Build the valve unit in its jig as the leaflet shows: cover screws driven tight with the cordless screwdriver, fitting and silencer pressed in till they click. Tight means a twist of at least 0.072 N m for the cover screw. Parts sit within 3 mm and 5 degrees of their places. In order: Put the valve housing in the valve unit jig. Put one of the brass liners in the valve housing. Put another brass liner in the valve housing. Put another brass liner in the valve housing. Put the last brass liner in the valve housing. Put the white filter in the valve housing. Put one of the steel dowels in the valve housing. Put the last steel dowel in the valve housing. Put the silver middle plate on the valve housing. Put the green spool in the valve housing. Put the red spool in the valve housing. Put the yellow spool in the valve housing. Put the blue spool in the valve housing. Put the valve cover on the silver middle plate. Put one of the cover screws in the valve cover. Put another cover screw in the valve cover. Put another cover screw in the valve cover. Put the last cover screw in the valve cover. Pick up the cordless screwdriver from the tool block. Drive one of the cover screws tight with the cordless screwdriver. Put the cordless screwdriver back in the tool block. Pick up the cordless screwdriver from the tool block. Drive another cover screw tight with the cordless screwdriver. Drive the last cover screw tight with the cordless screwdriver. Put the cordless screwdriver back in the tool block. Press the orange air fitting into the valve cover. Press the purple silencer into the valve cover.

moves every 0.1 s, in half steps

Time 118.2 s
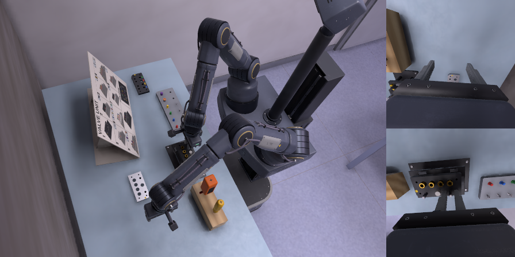C559 R532812410500600501459499591017e542694461 L505805331500600500409500458080e561715377

R500460506499498501500 L491500516
R498448514499494501505 L485502522
R493460526500482500500 L481502526
R488480535500470500503 L479504527
R484492542500464500500 L479504529
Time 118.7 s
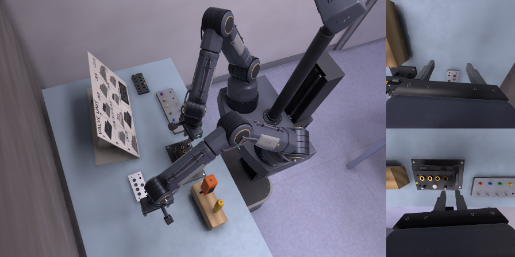C559 R530802414500600500448500585022e544690470 L501806337500600500409500458080e559717380

R482494543500464500500 L482502529
R484498545500464500500 L483502531
R485498543500464500503 L483504531
R485500546500464500500 L482504532
R484502545500464500504 L483502533
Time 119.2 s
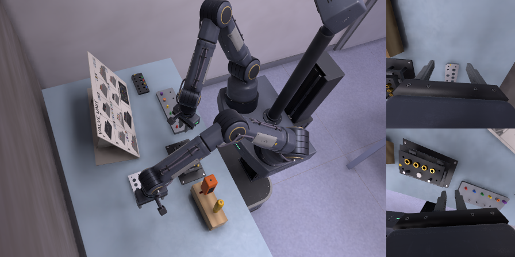C559 R525802426500600499422500563020e543689481 L495807345500600500409500458080e557719383

R485504543501464501500 L486504533
R485502543501464501505 L485504532
R486504542500464500500 L484504529
R485506540500464500500 L485506532
R485506540500464500500 L486506530
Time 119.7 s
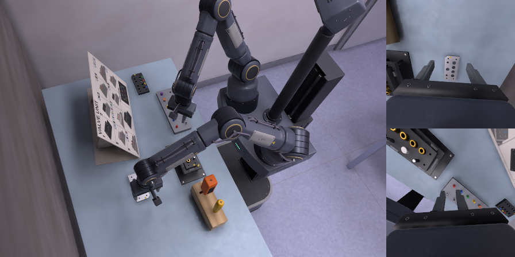C559 R520803437500600500406500534025e542690489 L491809353501600500409500458080e556722387

R486506542500464500500 L486504530
R485508543500464500500 L486504530
R484510542501464501500 L485504532
R486512539501464501500 L483504531
R488512540500464500500 L485506532
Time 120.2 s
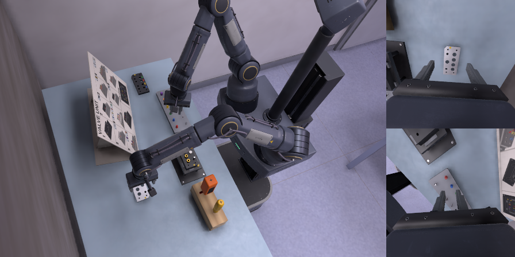C559 R516806448500600500400500501025e542691496 L486810361500600500409500458080e554725391

R488512540500464500500 L487512529
R488512537499464501500 L488518525
R490514532499464501500 L492524517
R490520529501466501500 L495528512
R493538523501474501500 L499532507
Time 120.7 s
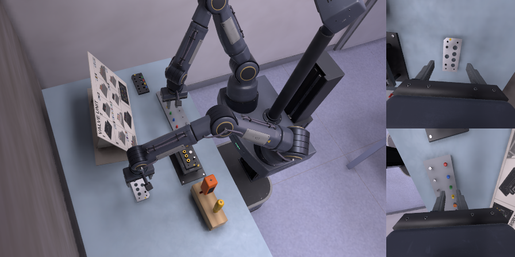C559 R512810457500600499405500469025e541693502 L482816367501600500409500458080e552730393

R497552519500482500500 L500532503
R499546510500488500500 L501522501
R502530504 L503512500
R501512499
hold
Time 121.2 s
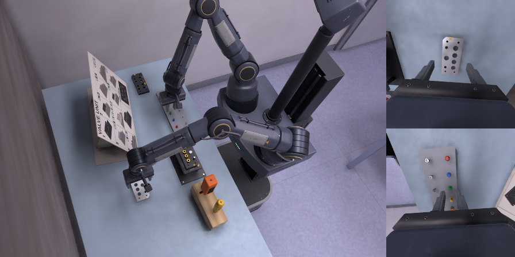C559 R511820460500600499409500460025e534698500 L482821368500600500409500458080e551732393

L503498500
R503498500
hold
hold
hold
R503500497
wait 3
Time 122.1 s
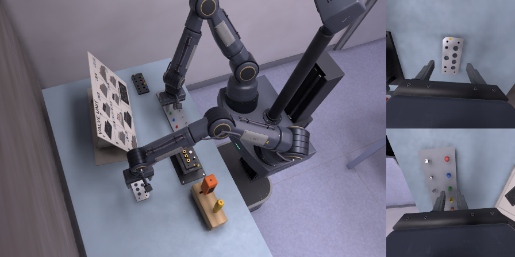C559 R511820460500600499408500460025e534698500 L482821368500600500409500458080e551732393

L503506500
L503516500500500500497
L501528499500500500507
L500536500500500500505
L500540500
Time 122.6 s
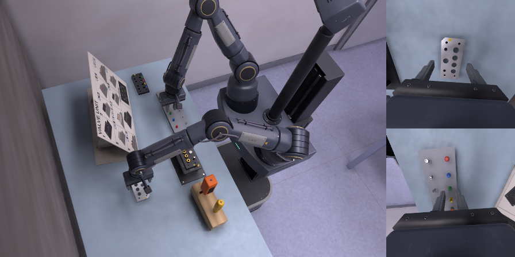C559 R511820460500600499408500460025e534698500 L482828368501600499409500458077e549736393

L501540499
L501532499
L501520499
L501510499
hold
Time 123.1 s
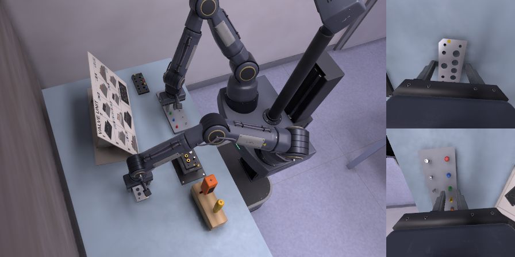C559 R511820460500600499408500460025e534698500 L481834368501600500409500459075e548741392

hold
L504498498500500500503
hold
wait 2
L503498500501500501467
hold
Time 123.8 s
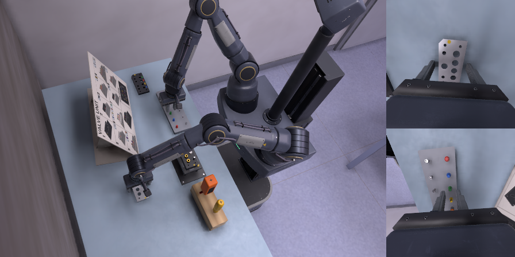C559 R511820460500600499408500460025e534698500 L482834368500600500409500458076e548741392

hold
hold
hold
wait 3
L503488500e500500508
L503476500e502492510
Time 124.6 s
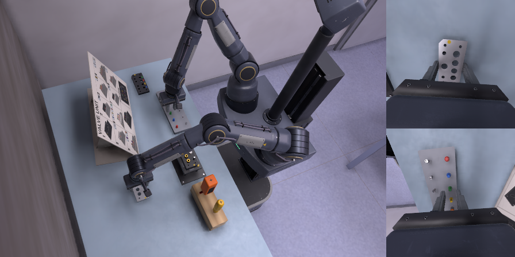C559 R511820460500600499408500460025e534698500 L482834368500600500409500458058e548741392

L503458503e506478505
L506440503
L519422509
L532414515
L551422530
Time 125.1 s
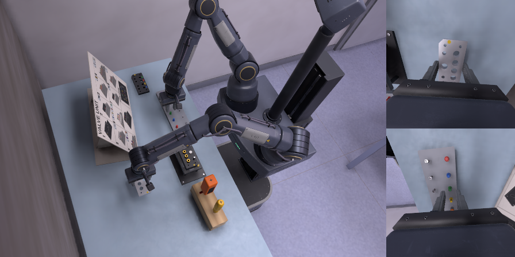C559 R511820460500600499408500460025e533697500 L485818370500600500409500458058e552728396

L566436541499502499500
L573446545
L577450546
L580464546
L582474547
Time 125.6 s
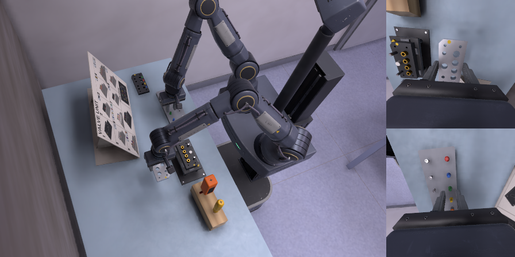C559 R511820460500600499408500460025e533697500 L503804382500600500409500459058e567706407

L585484550e559454540
L586488554
L583494554
L578498551
L569506543
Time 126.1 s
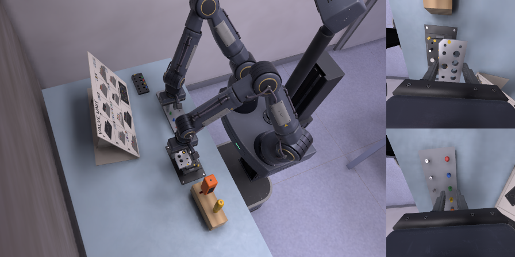C559 R511820460500600499408500460025e534698500 L525802396500600499409500459058e583695416

L554512533
L534518520
L513518506
L503512500
hold
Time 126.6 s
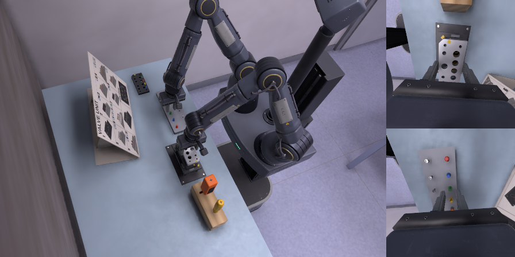C559 R511820460500600499408500460025e533698500 L532806400501600499409500459058e586694419

hold
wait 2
L501498499
L501500499
L501502499
hold
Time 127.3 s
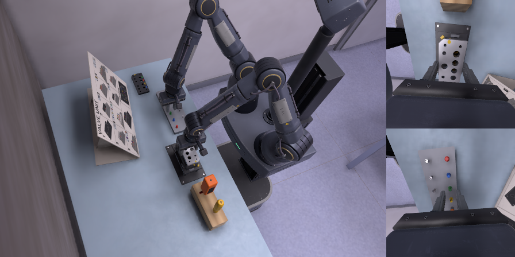C559 R511820460500600499408500460025e534698500 L531807400501600499409500459058e585694419

L501500499
L501500499
hold
hold
L503498500
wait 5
L503500500
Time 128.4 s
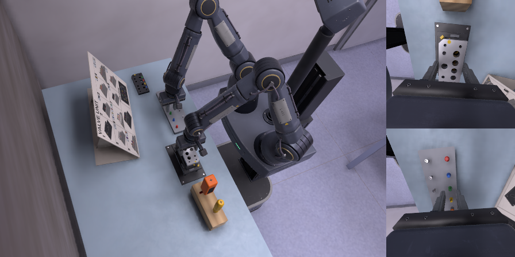C559 R511820460500600499408500460025e534698500 L531807400501600499409500459058e585694419

L503502500
L501502499
L501502499
L504502498
L504504498
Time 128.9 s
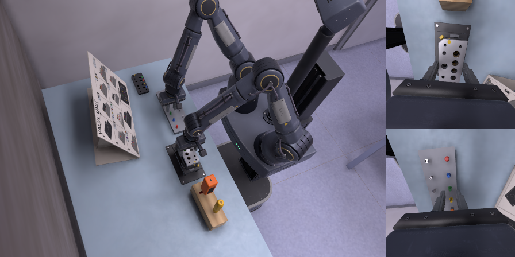C559 R511820460500600499408500460025e534698500 L531809400501600499409500459058e584695419

hold
L501502499
L501504499
L503504500
L503502500
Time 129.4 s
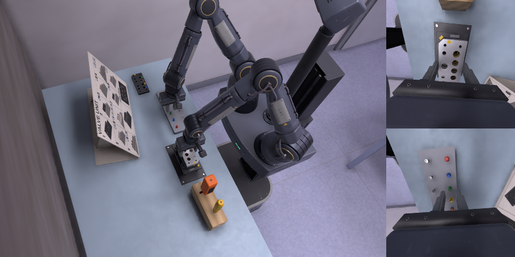C559 R511820460500600499408500460025e534698500 L531810400501600499409500459058e583696419

hold
L501502499
L501502499
L501504499
L503502500
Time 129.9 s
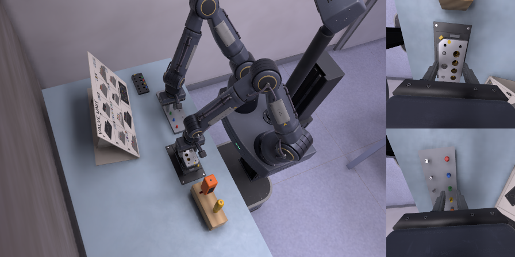C559 R511820460500600499408500460025e534698500 L531811400501600500409500459058e582696419

L503502500
L503502500
L504504498
L504504498
L503502500
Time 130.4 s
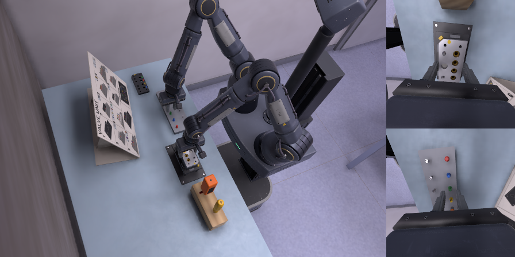C559 R511820460500600499408500460025e534698500 L531813400501600500409500459058e582697419

L503502500
L503502500
L503502500
L501502499
hold
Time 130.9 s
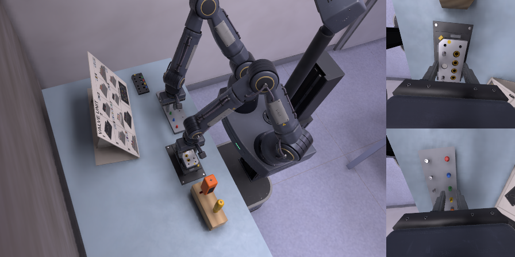C559 R511820460500600499408500460025e534698500 L531814401501600500409500459058e581697419

hold
hold
L501500499499500501518
hold
hold
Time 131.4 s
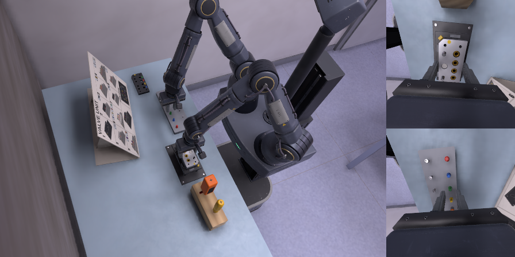C559 R511820460500600499408500460025e533698500 L531814401500600500409500460058e581697418

hold
hold
L504500498
hold
hold
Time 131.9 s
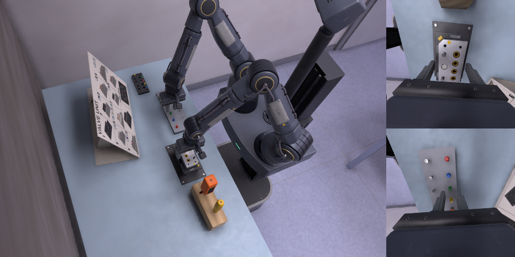C559 R511820460500600499408500460025e534698500 L531814400500600499409500459076e581697419

hold
L503488500
L503472500
L501450499
L500432497500502500500
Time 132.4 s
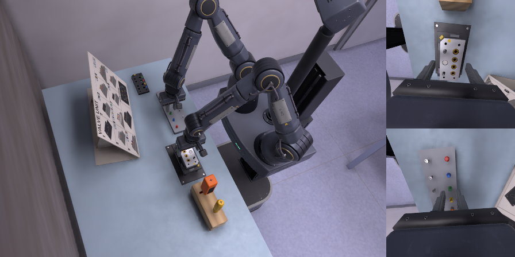C559 R511820460500600499408500460025e534698500 L531806400500600499409500460076e584695419

L504424493500510500500
L508428488501518499500
L508436485500528500500
L506442484500534500500
L506444487500536500500e529480477
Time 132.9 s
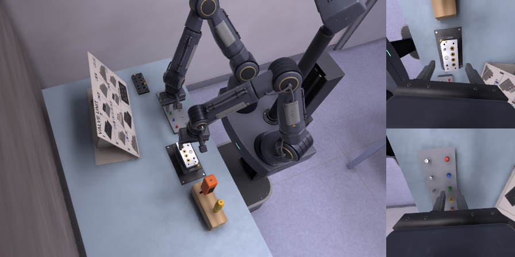C559 R511820460500600499408500460025e533698500 L532789397500600500402500481076e595687413

L508442485500536500500
L509444481500538500500
L512450475499536499500
L514456472499536499500
L515460468500538500500
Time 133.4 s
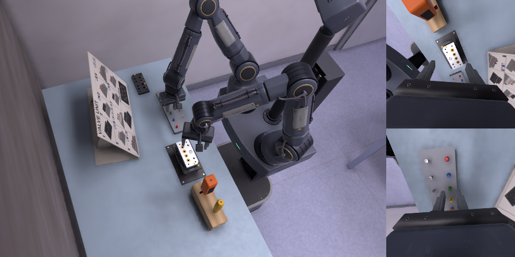C559 R511820460500600499408500460025e533698500 L535776392500600499401500515076e603682405

L523464456500536500500
L531468445500536500500
L538476429500536500500
L541484419500536500500
L544490413500536500500
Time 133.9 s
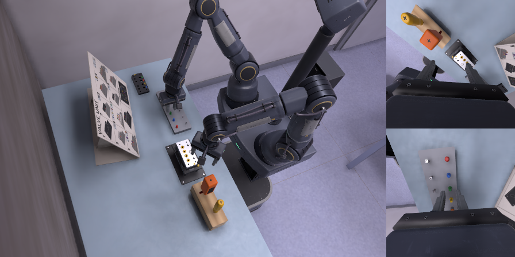C559 R511820460500600499408500460025e533698500 L543769374499600500412499547076e612679391

L541494416500534500500
L541498416499534499500
L540498415499534499500
L540496415500534500500
L543494414500534500500
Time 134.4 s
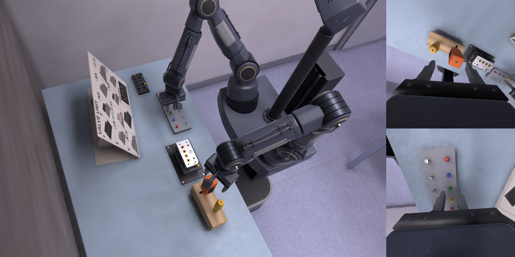C559 R511820460500600499408500460025e533698500 L554768351499600500431499572076e620679378

L544494416497534500500e519504476
L546496417497534500500e513504480
L540496423500532500500
L533496430500528500500
L526498448499520499500
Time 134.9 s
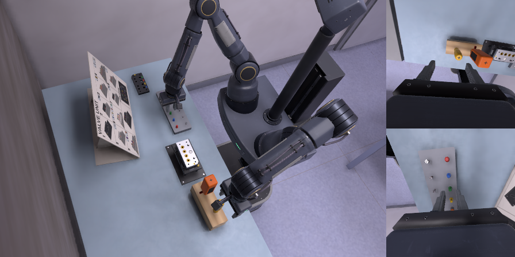C559 R511820460500600499408500460025e533698500 L564768331499600500454499589076e624680372

L517498467499512499500
L508498485500506500500
hold
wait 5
L503500503
hold
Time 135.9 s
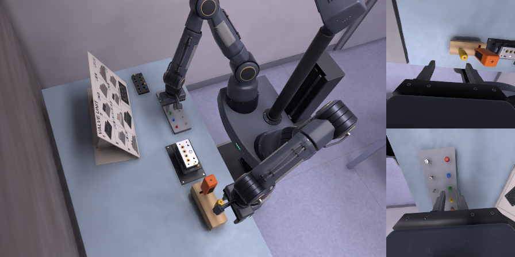C559 R511820460500600499408500460025e533698500 L565768328500600500458500591076e623680371

hold
hold
R501506501500498500503
R503516503500498500496
R503528503
R503534500
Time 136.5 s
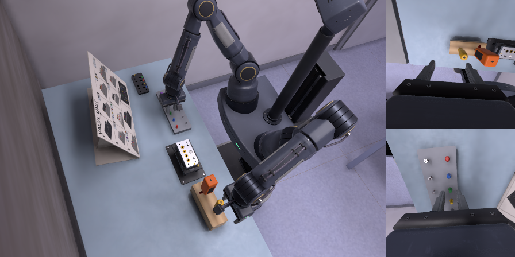C559 R512824460500600500409500459028e531700498 L565768328500600500458500591076e623680371

R503530500
R501520501
R501508501
R501502501
L501498501
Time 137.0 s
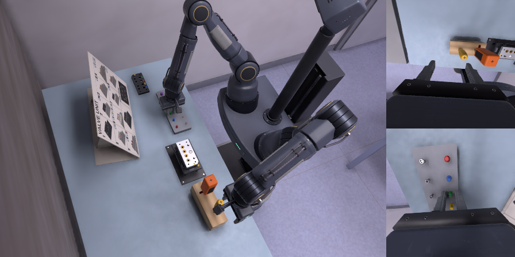C559 R512829460500600500409500459021e528702496 L565768328500600500458500591076e623680371

hold
R503500500500500500478
hold
hold
R501498501
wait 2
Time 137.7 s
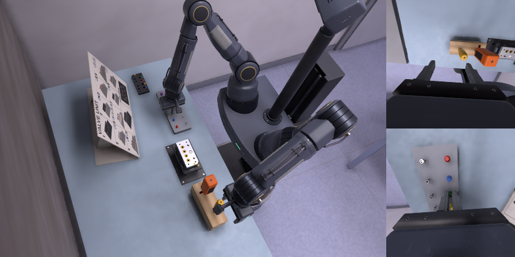C559 R512829460500600500409500459007e528702496 L565768328500600500458500591076e623680371

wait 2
R500490500
R500478500
R503458500
R504444496
R507434474
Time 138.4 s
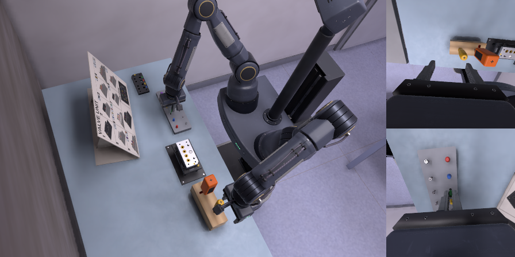C559 R512821459500600500409500459007e533698499 L565768328500600500458500591076e623680371

R509434449
R511446429e508490483
R513460414
R514468410
R515468409
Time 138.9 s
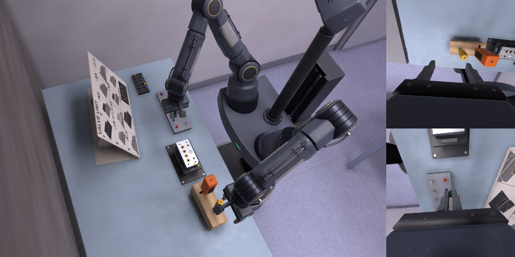C559 R514808441500600500409500459007e535695493 L565768328500600500458500591076e623680371

R520468410
R523472410
R528480412
R534488412
R538492410
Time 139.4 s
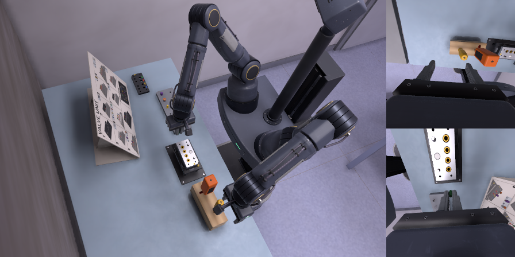C559 R521802417500600500409500459007e533697479 L565768328500600500458500591076e623680371

R541494410
R543498414
R544502416
R535512432
R525520452
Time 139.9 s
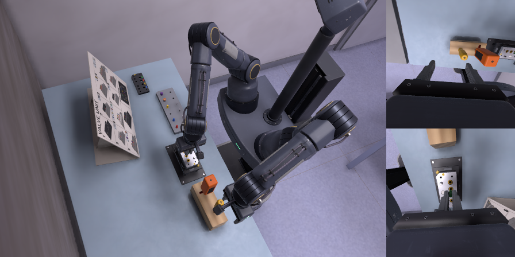C559 R531802394500600500409500459007e533701460 L565768328500600500458500591076e623680371

R513522477
R504520493
hold
hold
hold
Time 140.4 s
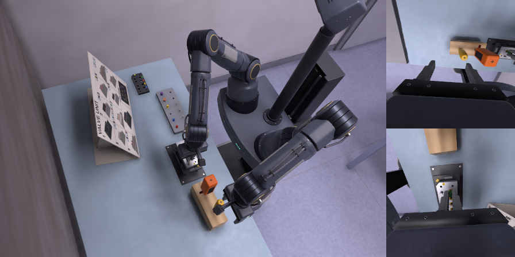C559 R533807391500600500409500459007e533703456 L565768328500600500458500591076e623680371

R502500504
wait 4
R500498503
hold
hold
hold
R500500503
hold
R499500504
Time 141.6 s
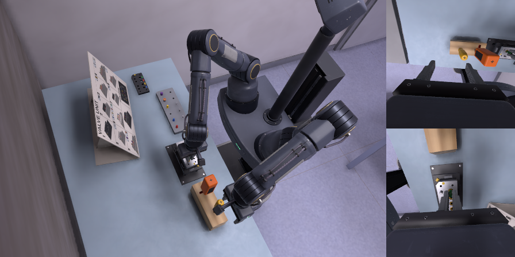C559 R533807391500600500409500459007e533703456 L565768328500600500458500591076e623680371

hold
R502500504
R502502504
R500504503
R501504501
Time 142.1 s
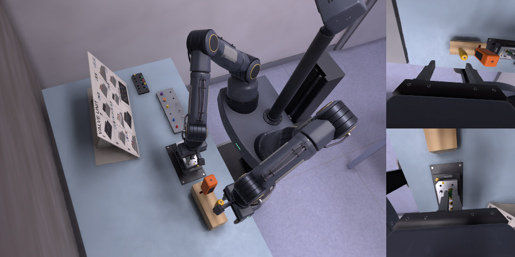C559 R532808392500600500409500459007e532703456 L565768328500600500458500591076e623680371

R501504501
hold
R500502503
R500504503
R503504503
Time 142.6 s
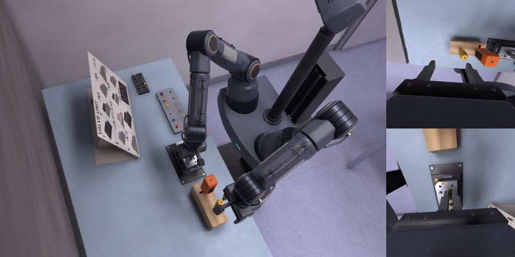C559 R532809392500600500409500459007e532704455 L565768328500600500458500591076e623680371

R503504503
R501502501
R500502503
R500502503
R500504503
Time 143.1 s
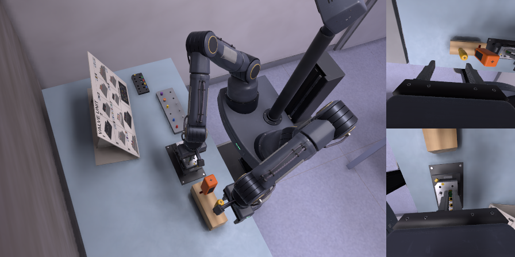C559 R532810392500600500409500459007e532704455 L565768328500600500458500591076e623680371

R501504501
R501504501
hold
R500502503
hold
hold
R501498501
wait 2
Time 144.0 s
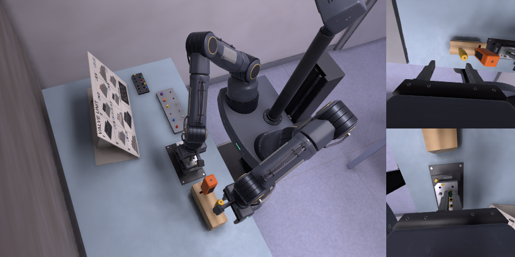C559 R532810392500600500409500459007e532705455 L565768328500600500458500591076e623680371

hold
R500498503500500500514
R500500503500500500508
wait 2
R501498501
hold
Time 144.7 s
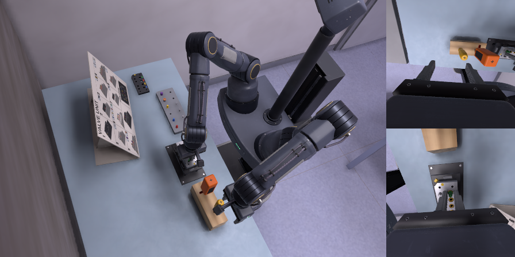C559 R532810392500600500409500459015e532705455 L565768328500600500458500591076e623680371

hold
hold
R501490501
R500478503500500500504
R498460514
R494452527
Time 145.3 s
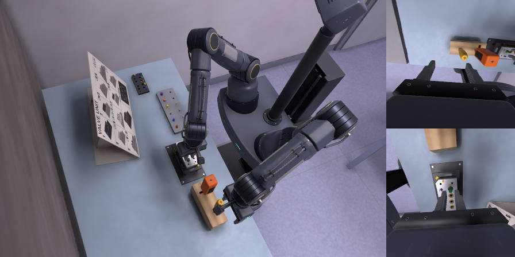C559 R532805393500600500409500459019e533703457 L565768328500600500458500591076e623680371

R486466552
R479488573
R477498587
R479502589500500500505
R480504587
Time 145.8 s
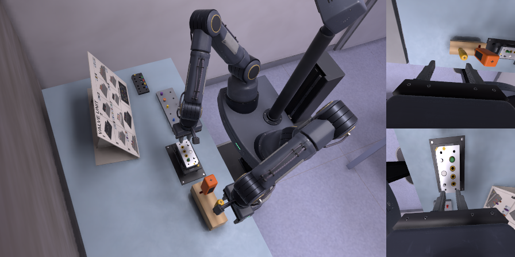C559 R526802413500600499409500459024e534696473 L565768328500600500458500591076e623680371

R480510587
R482518586
R483526582
R488536578
R491544573
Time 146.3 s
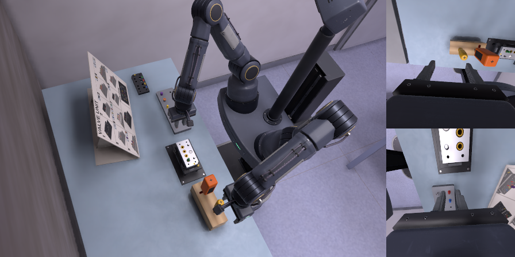C559 R521809434500600499409500459024e536694487 L565768328500600500458500591076e623680371

R493554558
R493556540
R498546523
R499530510
R500514503
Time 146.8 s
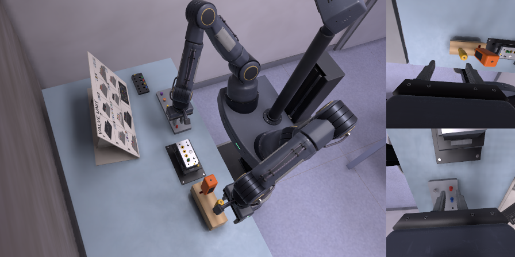C559 R520821442500600500409500459024e531698487 L565768328500600500458500591076e623680371

R501504501
hold
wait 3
R501504501
R500512500500500500497
R500526500500500500507
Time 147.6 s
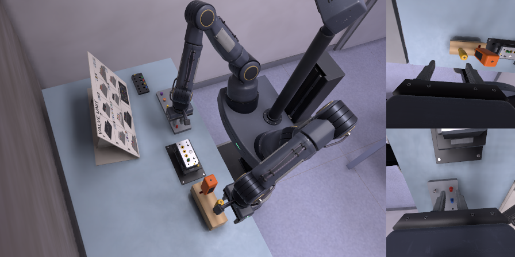C559 R520823442500600500409500459024e530699485 L565768328500600500458500591076e623680371

R497534500
R499528501
R500518500
R501508501
hold
